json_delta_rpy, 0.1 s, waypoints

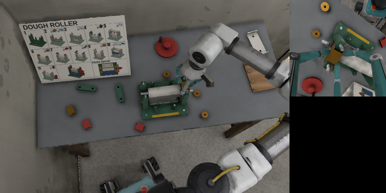R 379 -386 154, 2 10 -99, 32 94 10, 32, tips 0 -28 201, 17 9 200, -18 9 199. Base. Camera 108 -70 1179, 28 -14 -95, -46 -89 0

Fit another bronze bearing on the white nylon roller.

{"arm": {"position": {"x": -0.7, "y": 0.7, "z": -14.6}, "rotation": {"roll": -0.2, "pitch": 0.7, "yaw": -0.5}, "grip": 0.10, "thumb": {"thumb_x": 0.0, "thumb_y": 21.4, "thumb_z": -5.8}, "index": {"index_x": -2.6, "index_y": -14.7, "index_z": -3.1}, "middle": {"middle_x": 3.1, "middle_y": -14.4, "middle_z": -3.2}}, "base": {"forward": 0.0, "left": 0.2, "turn_left": 0.0}}
